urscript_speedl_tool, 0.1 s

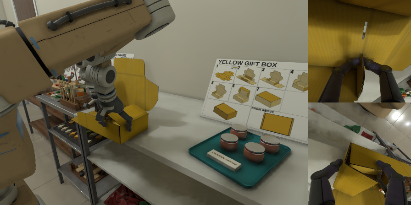R -153 315 634, 2 92 39, -97 -9 25, 84, tips 0 -51 146, 0 50 147. L -239 362 822, 11 96 26, -89 -2 46, 0, tips 0 9 143, 0 -4 144. Base. Camera 1178, -1 33 94, 100 3 0

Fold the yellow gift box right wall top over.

speedl(in_tool([0.000, 0.000, -0.015, -0.25, -0.14, 0.04]), a=5) # right
rq_move(89) # right
set_thumb([0.000, 0.000, 0.000]) # right
set_index([0.000, 0.000, 0.000]) # right
speedl(in_tool([0.000, 0.000, 0.000, 0.00, 0.00, 0.00]), a=5) # left
rq_move(255) # left
set_thumb([0.000, 0.000, 0.000]) # left
set_index([0.000, 0.000, 0.000]) # left
set_base([0.000, 0.000, 0.00])
